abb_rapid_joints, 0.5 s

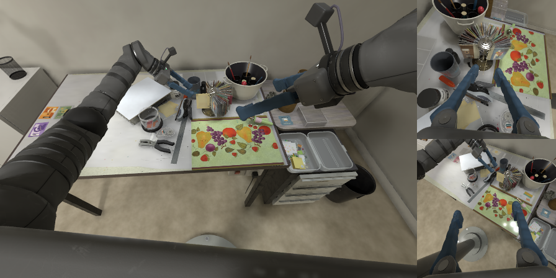R joints 73 50 -46 142 -132 102 6, 420 -93 392, 47 50 -73, 75 -67 2, 124. L joints 62 20 -37 44 -125 94 -98, 734 147 154, 17 -69 -71, -97 -23 0, 40. Camera 93 6 667, 59 5 -81, 8 -100 0
T_ROB_R: MoveAbsJ [73.1,50.5,-45.7,142.3,-131.9,102.0,5.9], vmax, fine, tool0;
T_ROB_R: g_MoveTo 124.0;
T_ROB_L: MoveAbsJ [61.5,20.0,-37.3,44.4,-124.7,94.0,-97.9], vmax, fine, tool0;
T_ROB_L: g_MoveTo 39.8;

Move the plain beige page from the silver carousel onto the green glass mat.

T_ROB_L: MoveAbsJ [61.8,13.4,-37.6,35.1,-124.2,88.1,-100.2], vmax, fine, tool0;
T_ROB_L: g_MoveTo 0.0;
